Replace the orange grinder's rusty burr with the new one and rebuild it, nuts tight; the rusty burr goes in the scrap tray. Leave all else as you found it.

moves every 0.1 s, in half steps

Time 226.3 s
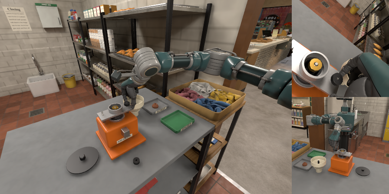C528 R483574373500600500439500579020t516524624i515575625m506544574r490540566l479539559e574534390

R472498549t499499500i499493500
R454500522i499498500
R461502485i500501500
R465498470i500501500
R465498464t507502500e465492475
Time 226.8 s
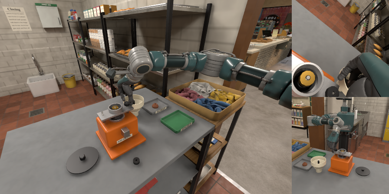C528 R476574377501600500439501579025t506517624i515570625m506544574r490540566l479539559e569535387

R491500450t512507500
R524500444t512512500
R543498473t503505500
R542496510t499500500
R540498525t497498500
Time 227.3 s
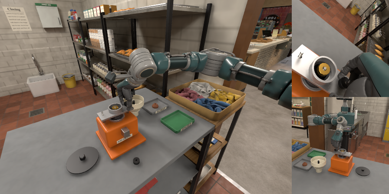C528 R479574368499600500438500578020t517525624i517575626m506544574r490540566l479539559e570534387

R540500531
R510500540i499490499
R472500549
R454502522i500498500e473496484
R461500485i500501500
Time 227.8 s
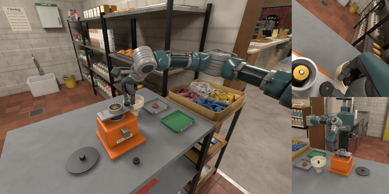C528 R479575379501600499439501579019t514523624i515570625m506544574r490540566l479539559e572535389

R465496470i500501500
R465496467t507503500
R490498452t511508500
R527500444t510512500
R545500471t503505500
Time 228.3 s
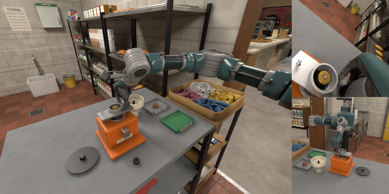C528 R475575368500600500438500579019t517524624i515571625m506544574r490540566l479539559e567534385

R542496510t499500500
R539498526e535498522
R540500531t498498500i499494499e538494522
R510500540i499490499e514502509
R472498549i500493499e489502494
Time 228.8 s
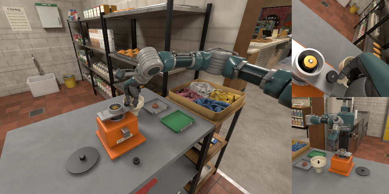C528 R484574375500600500439500579019t515523624i515571625m506544574r490540566l479539559e575534390

R456502523i500499500e471504484
R461500485e466500479
R464498468
R465498464t507502500
R493500452t511508500
